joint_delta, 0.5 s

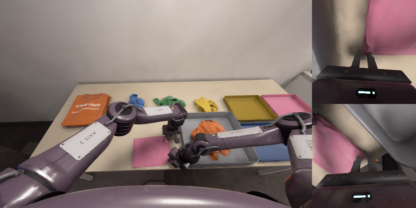R joints 68 44 -123 115 -30 -27 3, 292 -103 27, 6 30 -95, -64 -72 -27, 20. L joints 69 -17 -114 45 -67 -7 -19, 456 -96 27, 5 11 -99, -9 99 10, 20. Torso joints 845. Base. Head 0 50. Camera 131 -18 755, 64 1 -77, 0 -100 -1

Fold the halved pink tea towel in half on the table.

R545547518579440496537500 L545517537562456497532500 B500500500
